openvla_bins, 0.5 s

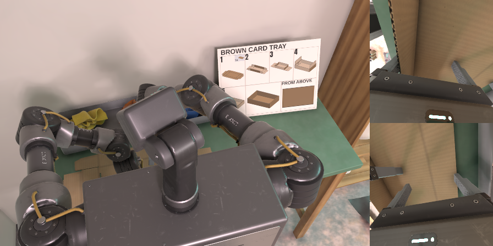R -138 112 1393, -7 81 59, -21 -59 78, 108. L -147 251 1307, 19 59 79, -22 -76 62, 109. Base. Camera 1203, -2 -61 -79

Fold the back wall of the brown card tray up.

123 120 129 126 128 128 251 131 126 120 146 115 136 163 128 128 128
